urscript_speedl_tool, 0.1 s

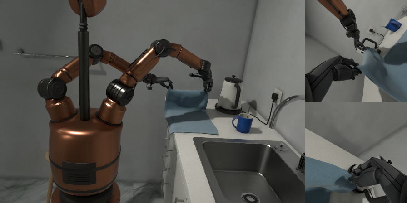R 386 529 1665, 6 99 11, 52 -13 84, 1, tips 13 30 106, 18 43 106, 4 43 106, -10 39 102. L 145 536 1666, 55 79 27, -79 60 -13, 0, tips 18 -46 102, 22 -56 106, 4 -50 104, -10 -48 102. Camera 1590, 3 35 93, 100 -7 0

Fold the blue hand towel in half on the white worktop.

speedl(in_tool([-0.095, -0.140, -0.098, -0.20, 0.07, -0.11]), a=5) # right
rq_move(255) # right
set_thumb([0.000, 0.000, 0.000]) # right
set_index([0.000, 0.000, 0.000]) # right
set_middle([0.000, 0.000, 0.000]) # right
set_ring([0.000, 0.000, 0.000]) # right
speedl(in_tool([0.156, -0.038, -0.100, -0.19, 0.23, 0.60]), a=5) # left
rq_move(255) # left
set_thumb([0.000, 0.000, 0.000]) # left
set_index([0.000, 0.000, 0.000]) # left
set_middle([0.000, 0.000, 0.000]) # left
set_ring([0.000, 0.000, 0.000]) # left
